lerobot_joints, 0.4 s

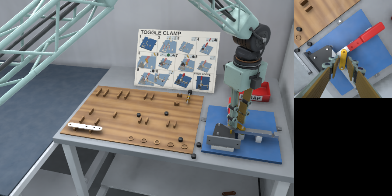R joints 78 56 73 0 51 -92, 226 -935 79, 0 0 -100, 24 -97 0, 31. Torso joints 154. Base. Camera -472 -406 744, 81 -20 -55, -28 -96 -6
{"j1.pos": 78.2, "j2.pos": 56.1, "j3.pos": 73.4, "j4.pos": -0.1, "j5.pos": 50.6, "j6.pos": -91.9, "grip.pos": 17, "t1.pos": 154.2, "forward.pos": 0.0, "left.pos": 0.0, "turn_left.pos": 0.0}

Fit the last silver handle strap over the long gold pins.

{"j1.pos": 77.4, "j2.pos": 53.3, "j3.pos": 76.1, "j4.pos": -0.3, "j5.pos": 50.7, "j6.pos": -90.1, "grip.pos": 20, "t1.pos": 154.3, "forward.pos": 0.0, "left.pos": 0.0, "turn_left.pos": 0.0}
